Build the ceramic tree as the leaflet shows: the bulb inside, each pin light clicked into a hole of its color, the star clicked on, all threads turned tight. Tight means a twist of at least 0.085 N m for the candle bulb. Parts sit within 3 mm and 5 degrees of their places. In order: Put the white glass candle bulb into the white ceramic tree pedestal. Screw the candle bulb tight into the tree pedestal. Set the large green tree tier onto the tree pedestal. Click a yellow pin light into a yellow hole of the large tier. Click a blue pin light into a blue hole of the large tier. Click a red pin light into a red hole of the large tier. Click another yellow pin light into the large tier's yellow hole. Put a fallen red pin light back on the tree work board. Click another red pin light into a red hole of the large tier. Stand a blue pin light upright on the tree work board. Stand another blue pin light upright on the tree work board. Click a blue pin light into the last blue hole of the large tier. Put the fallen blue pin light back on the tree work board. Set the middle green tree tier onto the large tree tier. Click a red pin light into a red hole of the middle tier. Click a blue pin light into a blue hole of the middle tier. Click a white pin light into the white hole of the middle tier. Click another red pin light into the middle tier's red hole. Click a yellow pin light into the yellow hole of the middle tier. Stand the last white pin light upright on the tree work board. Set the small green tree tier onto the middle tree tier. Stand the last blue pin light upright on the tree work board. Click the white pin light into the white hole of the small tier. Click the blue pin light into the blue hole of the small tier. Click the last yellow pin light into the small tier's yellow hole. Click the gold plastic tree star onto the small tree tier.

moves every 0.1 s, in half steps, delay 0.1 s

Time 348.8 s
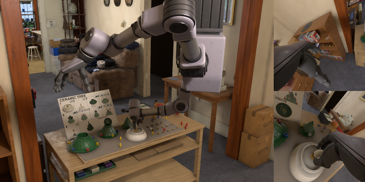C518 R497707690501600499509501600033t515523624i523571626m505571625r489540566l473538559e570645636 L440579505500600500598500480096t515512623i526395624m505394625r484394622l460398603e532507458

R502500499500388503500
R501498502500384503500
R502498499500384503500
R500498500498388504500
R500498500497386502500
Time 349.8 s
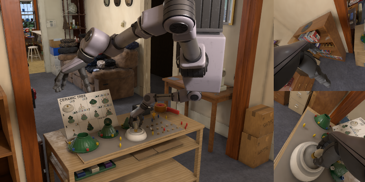C518 R498708690501600502407501464033t515523624i523571626m505571625r489540566l473538559e591636669 L440579505500600500598500480096t515512623i526395624m505394625r484394622l460398603e532507458

R498496501494388499500
R498498501496384498500
R496496501499384498500
R499496498499400498500
R500496497498418497500
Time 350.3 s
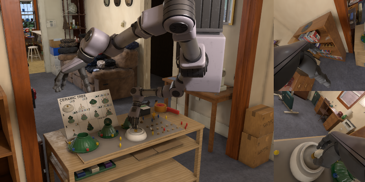C518 R498707691499600501492501400033t515523624i523571626m505571625r489540566l473538559e557632672 L440579505500600500598500480096t515512623i526395624m505394625r484394622l460398603e532507458

R499498498498448497500
R499498498500476497500
R503498500500494497500
R502500499
hold
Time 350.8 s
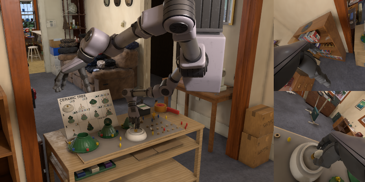C518 R498707690500600500523500403033t515523624i523571626m505571625r489540566l473538559e549630670 L440579505500600500598500480096t515512623i526395624m505394625r484394622l460398603e532507458

Ri500499500
Rt500504500i500495500m500497500
Rt500508500i499494500m500493500
Rt500510500i499494500m500490500
Rt500505500i499494500m500495500
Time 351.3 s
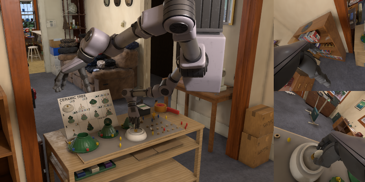C518 R498707690500600500523500403024t515527624i522566626m505566625r489540566l473538559e548629670 L440579505500600500598500480096t515512623i526395624m505394625r484394622l460398603e532507458

Rt500499500i500495500m500495500
Rt500504499i500498499m500498499
Rt501511497i500497498m500496498r500500497l500500498
Rt501517495i500495498m500495497
R500500500500514500500t501515495r500500497l500500497
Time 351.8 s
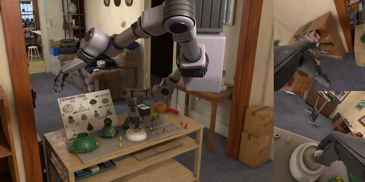C518 R498707690500600500523500403018t515529624i522562625m505563625r489540565l473538558e548629670 L440579505500600500598500480096t515512623i526395624m505394625r484394622l460398603e532507458

R500500500500538500500t501510497i500496499m500495498r500500497
R502500499500566500500r500500497l500500498
R500500500500588500500i500495499m500494498l500500498
R500500500501602502500t501512497r500500497l500500498
R500500500501606502500t501513496i500494498m500493497l500501498
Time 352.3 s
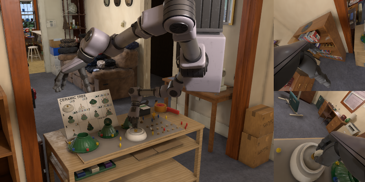C518 R498707690501600501462501407018t515531624i522563625m505563625r489540560l473538555e568633674 L440579505500600500598500480096t515512623i526395624m505394625r484394622l460398603e532507458

R500500500500606503500t501513496i499493498r500501497l500501498
R501502502500606503500l500501498
R501500502500608503500l500501498
R500500503501606502500r500501499
R500500503501608502500
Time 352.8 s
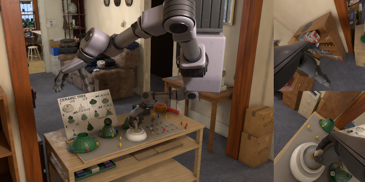C518 R498707690501600499403501477017t515531624i522563625m505564625r488541557l472539552e592637668 L440579505500600500598500480096t515512623i526395624m505394625r484394622l460398603e532507458

R500500503503606500500
R500500503503608500500r500501499l500501499
R500500503503608500500
R501502502503608500500
R501502502503606498500
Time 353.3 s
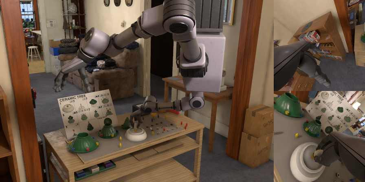C518 R497707690500600499425501567017t516531624i522563625m505563625r488543556l472540551e591644645 L440579505500600500598500480096t515512623i526395624m505394625r484394622l460398603e532507458

R500502503503606498500
R501502502502608499500
R502502503502608499500
R502502503502608499500
R502500503500596497500
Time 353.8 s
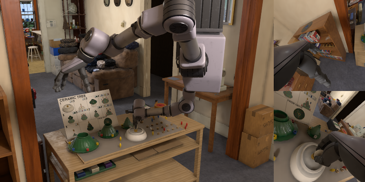C518 R497707690499600499501501600017t515531624i522562625m505563625r488543556l472540551e575646636 L440579505500600500598500480096t515512623i526395624m505394625r484394622l460398603e532507458

R504500502500576497500t502512497i500495498m500494498
R504500502500562497500t504514497i500494498m500493498
R503500500499560498500
R501500502500558500500t505515496m500496498
R498500501500558500500i499493498
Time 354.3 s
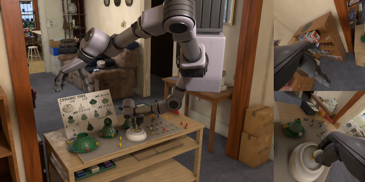C518 R498707690500600500562501579017t512530624i522563625m505561624r488543556l472540551e557642638 L440579505500600500598500480096t515512623i526395624m505394625r484394622l460398603e532507458

R497500502500558500500
R497500505500558500500
R497500505500544500500t509514497i499492498m500498500
R498498507500522500500
R498498507t511513496i499491497
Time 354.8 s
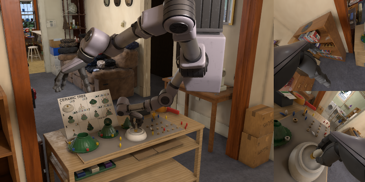C518 R498707690500600500590500543015t510531624i522563626m505560624r488543556l472540551e544637643 L440579505500600500598500480096t515512623i526395624m505394625r484394622l460398603e532507458

hold
Rt511513496
Rt505507499i500496499m500499500
Rt499500500i500500501m500501500
Ri500501500
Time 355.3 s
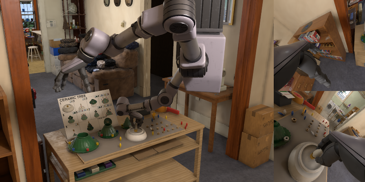C518 R498707690501600500590500543016t510530624i522563626m505559624r488543556l472540551e544637643 L440579505500600500598500480096t515512623i526395624m505394625r484394622l460398603e532507458

Rt501500500i500501500m500502500
Rt502500500i500502500
Rt502499500i500502500m500502500
Rt502496500i501505500m500506500r500500501l500500501
Rt504492500i501507500m500511501r500499505l500499504
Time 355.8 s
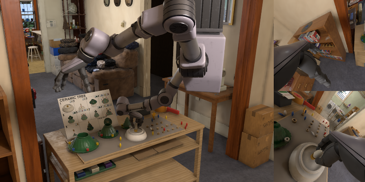C518 R498707690500600500590500543022t509527624i522565626m505562624r488543556l472540551e544637644 L440579505500600500598500480096t515512623i526395624m505394625r484394622l460398603e532507458

Rt506492500m500510501r500497506
Rt504496500m500506501r500497507l500499504
Rt502500500m500501500r500499505l500499504
Rr500500504l500499504
Rl500499504
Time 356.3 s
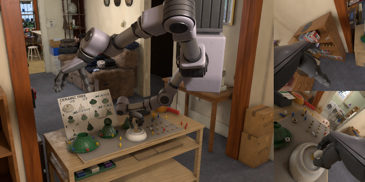C518 R497707691500600500590500543036t515521624i523572626m505572625r489540564l473538557e544637644 L440579505500600500598500480096t515512623i526395624m505394625r484394622l460398603e532507458

Rl500499502
Rr500500501
hold
Ri500498499
R500492500t500503500i499494499m500497500
R500480500t500504500m500496500
R500468500t500504500m500496500
R499464498t500504500i500498500m500496500
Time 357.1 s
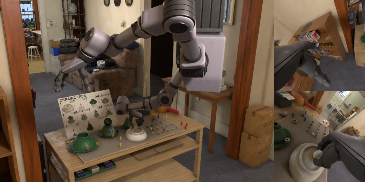C518 R497705690500600500590500543029t515524624i522567625m505569625r489540566l473538559e545637644 L440579505500600500598500480096t515512623i526395624m505394625r484394622l460398603e532507458

R499472498t500503500m500496500
Rt500501500i500501500m500500501
Rt500503500i500499500m500499500r500500499
R500500500t500500501i500500501r500501500
Rt500501500i500501500r500501500
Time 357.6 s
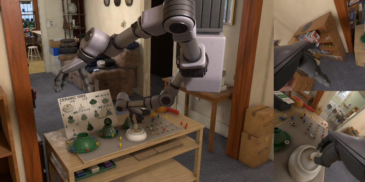C518 R497700690500600500590500543023t515528624i522566625m505566625r489540566l473538559e546638643 L440579505500600500598500480096t515512623i526395624m505394625r484394622l460398603e532507458

Rt500498500i500504501m500498499r500500501
Rt500490501i501513502m500489492r500499500
Rt500477502i503526502m500481476
Rt500466500i503529500m500479463
Rt500472498i502525497m500489460
Rt500482497i501514497
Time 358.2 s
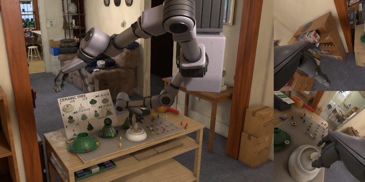C518 R497700690500600500590500543046t515507627i524591628m505546602r489540566l473538559e546638643 L440579505500600500598500480096t515512623i526395624m505394625r484394622l460398603e532507458

Rt500492498
Rt500496499m500501496
Rt500501500i500498500
R499494508500502500500t500505501i499494501
R499484521501506502500t500508501i499491501
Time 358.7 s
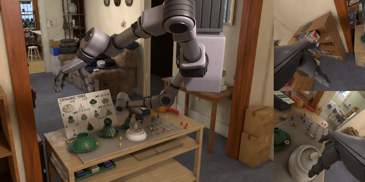C518 R497700690500600500590500543069t515490624i526603625m505544575r489540566l473538559e546638643 L440579505500600500598500480096t515512623i526395624m505394625r484394622l460398603e532507458

R501490543502514503500t500510501i499490501
R508512562505522503500t500511500i499489500
R521534578505528503500t500511500i499489500
R540550580507532505500t500510500i499490500
R561556574509536505500t500510500i499490500
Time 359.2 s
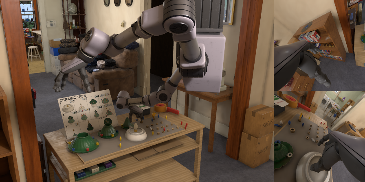C518 R500703705498600504596501527045t515505625i524586626m505544574r489540566l473538559e543634652 L440579505500600500598500480096t515512623i526395624m505394625r484394622l460398603e532507458

R576556555509536505500t500511500i499490500
R579548532508532504500t500509500i499489500
R574538516507526502500t500509500i499489500
R555530505506520501500t500507500i499489500
R540530499504514502500t500508500i500494500
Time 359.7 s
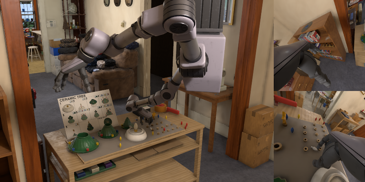C518 R520716716497599512600503497021t515520625i522569626m505544574r489540566l473538559e551635662 L440579505500600500598500480096t515512623i526395624m505394625r484394622l460398603e532507458

R520522497503508500500t500503500
Rt500505499i499493498m500500499r500500499
Rt500501500i500498500m500499500r500501500
Rt500504500
R500500500t500504499i500498499
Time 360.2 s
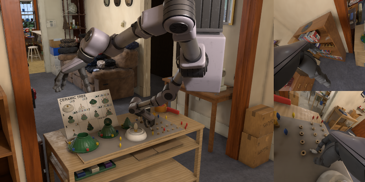C518 R522719715497599514600504494012t515526624i522563626m505543574r489540566l473538559e552635662 L440579505500600500598500480096t515512623i526395624m505394625r484394622l460398603e532507458

Rt500501500i500501500
Rt500501500m500501500
hold
Rr500499500
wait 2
R509500505
R517500512
R521506514
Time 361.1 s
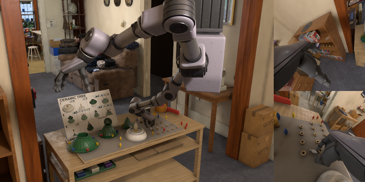C518 R523719715497599514600504494011t515529624i522564626m505544574r489540566l473538559e553635662 L440579505500600500598500480096t515512623i526395624m505394625r484394622l460398603e532507458

R514514512
R508520507
R502520503
R500518500
R500514500
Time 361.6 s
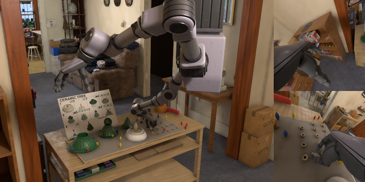C518 R526722718497599514600504494011t515529624i522564626m505544574r489540566l473538559e552634663 L440579505500600500598500480096t515512623i526395624m505394625r484394622l460398603e532507458

R500508500
R500502500
hold
hold
Rt500503500i500496500
Rt500505500i500495500
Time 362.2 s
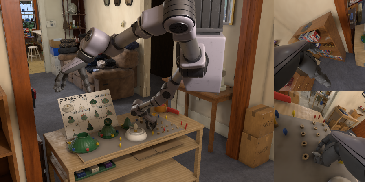C518 R526724718497599514600503494010t515529624i522564626m505544574r489540566l473538559e549633663 L440579505500600500598500480096t515512623i526395624m505394625r484394622l460398603e532507458

Ri500494500
Rt500504500i500493499
Rt500504500i499492499
Rt500504500i500492499
Rt500502499i500497499
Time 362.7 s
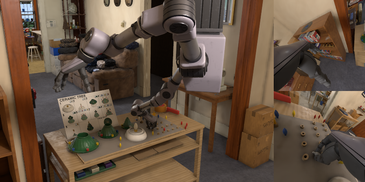C518 R526724718498599514600503494002t515534625i521558626m505544574r489540566l473538559e550633663 L440579505500600500598500480096t515512623i526395624m505394625r484394622l460398603e532507458

Rt501504499i500495498m500500498r500501498l500500498
R497498500m500500497r500500497
R497490500t501506499i500493498m500500497l500500497
R500482500m500500497r500500497
R503478500
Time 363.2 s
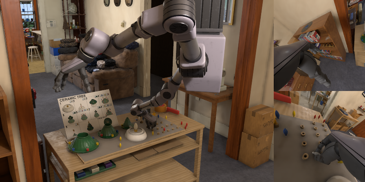C518 R526722718497599514600504494001t515535625i521557626m505544571r489540563l473538556e552634663 L440579505500600500598500480096t515512623i526395624m505394625r484394622l460398603e532507458

R503476498m500500497r500501498l500501499
R499476496
R500482497
hold
R502498499
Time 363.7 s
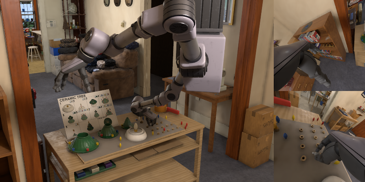C518 R526717718497599514600504494001t515535625i521557626m505544568r489541561l473538555e557636663 L440579505500600500598500480096t515512623i526395624m505394625r484394622l460398603e532507458

hold
hold
R501488502492482499500
R502478499480464498500
R505478496475452494500
R504484492474446490500
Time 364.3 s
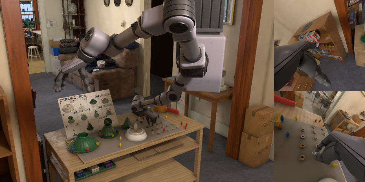C518 R526715717497600507600503506001t515535625i521557626m505544568r489541561l473538555e560637664 L440579505500600500598500480096t515512623i526395624m505394625r484394622l460398603e532507458

R506488488475444487500
R507492487475444484500
R507494487476444483500
R506494485478444482500
R508496484480442478500
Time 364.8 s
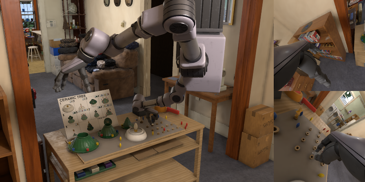C518 R528712714511598486585498553001t515535625i521557626m505544568r489541561l473538555e565639662 L440579505500600500598500480096t515512623i526395624m505394625r484394622l460398603e532507458

R509498483483442475500
R510500484486444476500
R510500484489444473500
R511500489492444473500
R514502492493442472500
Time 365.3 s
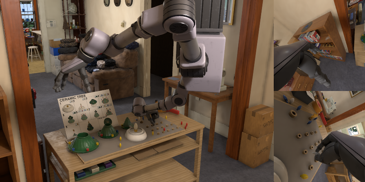C518 R532711710541590485546494588001t515535625i521557626m505544568r489541561l473538555e567641655 L440579505500600500598500480096t515512623i526395624m505394625r484394622l460398603e532507458

R516502500498442471500
R512504506501444472500
R510506510503444472500
R510508510505442471500
R509508511511442471500
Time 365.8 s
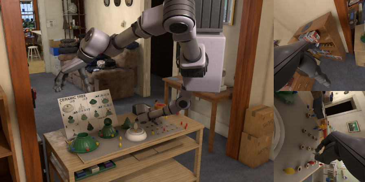C518 R536711711566574514489491599001t515535625i521557626m505544568r489541561l473538555e575644647 L440579505500600500598500480096t515512623i526395624m505394625r484394622l460398603e532507458

R507508512513444475500
R508510514514444476500
R510512513516442478500
R511514514520444480500
R511516514522444483500
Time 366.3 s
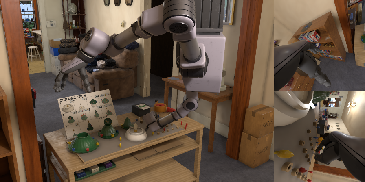C518 R538712716563553556440488579001t515535625i521557626m505544568r489541561l473538555e587645644 L440579505500600500598500480096t515512623i526395624m505394625r484394622l460398603e532507458

R509520511522448486500
R508522507517458489500
R504516505509474495500
hold
hold
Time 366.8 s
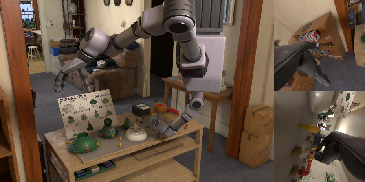C518 R538716719543537582415486551001t515535625i521557626m505544568r489541561l473538555e593644647 L440579505500600500598500480096t515512623i526395624m505394625r484394622l460398603e532507458

hold
hold
R500500500
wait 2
R500504500
R500508497
R500510497
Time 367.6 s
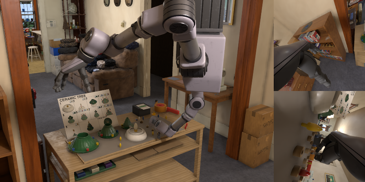C518 R538716719543538582415486551001t515535625i521557626m505544568r489541561l473538555e593644647 L440579505500600500598500480096t515512623i526395624m505394625r484394622l460398603e532507458

R500512497
R500512497
R500510497
R500508500
R501508502
